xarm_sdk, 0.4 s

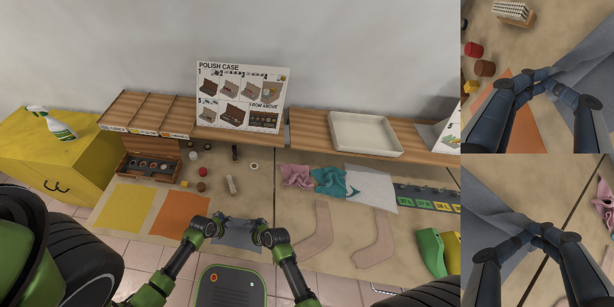R 388 -93 877, 67 0 -74, 57 -63 52, 0, tips 0 -15 143, 12 -5 144, -12 -4 144. L 390 103 876, 68 0 -74, -58 -63 -53, 0, tips 0 15 142, 12 6 143, -12 6 143. Base. Camera 104 11 1811, 59 9 -80, 14 -99 0
right.set_servo_cartesian([388.4, -93.3, 876.8, 144.6, -25.1, 59.1])
right.set_gripper_position(0)
right.move_thumb(0.0, -15.0, 142.6)
right.move_index(11.5, -5.2, 143.5)
right.move_middle(-11.5, -3.9, 144.1)
left.set_servo_cartesian([390.4, 102.9, 875.7, -144.4, -25.0, -59.4])
left.set_gripper_position(0)
left.move_thumb(0.0, 15.5, 142.5)
left.move_index(11.5, 5.9, 143.1)
left.move_middle(-11.5, 6.1, 143.2)
base.move(0.0, 0.0, 0.0)

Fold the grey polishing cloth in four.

right.set_servo_cartesian([406.9, -94.4, 873.9, 147.4, -23.9, 57.1])
right.move_thumb(0.0, 4.0, 133.5)
right.move_index(11.5, -18.5, 135.1)
right.move_middle(-11.5, -18.5, 135.4)
left.set_servo_cartesian([409.2, 103.8, 873.3, -147.2, -23.9, -57.5])
left.move_thumb(0.0, -3.3, 133.5)
left.move_index(11.5, 18.4, 135.2)
left.move_middle(-11.5, 19.2, 135.3)
base.move(0.0, -0.1, 0.0)
